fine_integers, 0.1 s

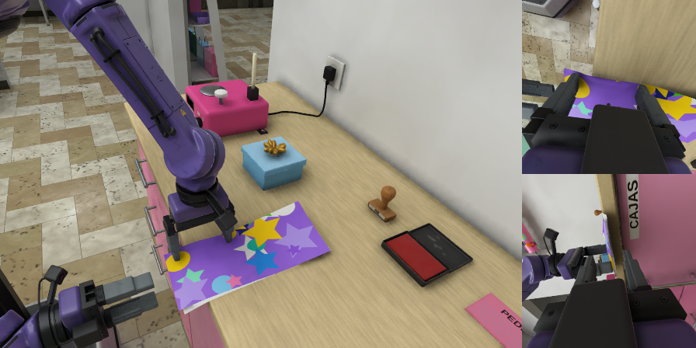R 505 19 -2, 71 71 -1, 0 -1 -100, 45. L 550 140 12, 1 1 -100, 70 71 1, 94. Camera 759 -252 517, -20 77 -60, 95 30 7
50524,1914,-164,-14911,6136,-6158,4528,54967,13989,1245,11925,29009,169,9400

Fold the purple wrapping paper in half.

50581,1944,-203,-14920,6139,-6155,4528,54637,13572,2987,11949,29054,7,9400
